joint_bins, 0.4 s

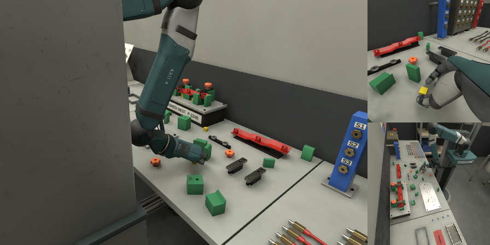R joints 107 68 136 -77 56, -20 -395 11, 35 -56 -75, -85 -53 0, 19, tips 15 23 124, 16 70 125, 6 44 74. Torso joints 795. Base. Camera -508 56 445, 70 -58 -42, -62 -78 3

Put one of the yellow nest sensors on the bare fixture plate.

128 132 124 129 127 49 128 128 128 128 128 128 128 128 128 128 128 128 128
